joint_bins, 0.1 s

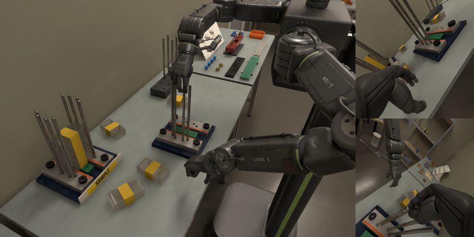R joints 91 -4 -90 88 91 -53 1, 376 232 274, -1 0 -100, -3 100 0, 0, tips 13 33 103, 20 43 105, 5 44 104, -8 35 48, -18 35 43. L joints 85 119 -133 129 49 -16 11, 248 400 73, 0 0 -100, -96 27 0, 43, tips 13 -11 104, 20 -67 105, 5 -67 105, -8 -34 55, -18 -33 50. Torso joints 846. Base. Camera 103 882 691, 33 -72 -61, -91 -42 1

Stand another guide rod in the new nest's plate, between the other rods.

128 128 128 128 128 128 128 14 128 126 129 128 129 129 128 129 129 128 128 128 128 128 128 128 128 128 128 128 128 128 134 128 128 128 128 128 128 128 128 128 128 128 128 128 128 128 128 128 128 128
